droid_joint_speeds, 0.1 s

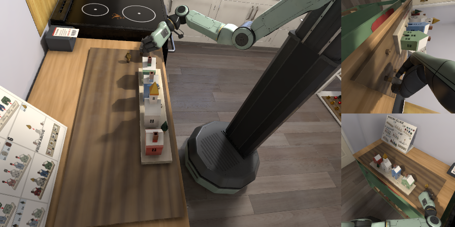R joints 67 24 65 60 -74 -148, 498 -505 60, 62 -49 -61, 62 79 0, 12, tips 20 32 148, 21 74 150, 9 53 80, -13 50 71. Torso joints 755. Base. Camera 915 322 695, -41 -47 -78, -86 49 15

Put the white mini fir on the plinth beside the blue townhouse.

[0.00, -0.01, 0.16, -0.04, -0.07, 0.14, 1.00, 0.000, 0.000, 0.000, 0.000, 0.000, 0.000, 0.000, 0.000, 0.000, 0.000, 0.000, 0.000, 0.000, 0.000, 0.000, 0.00]
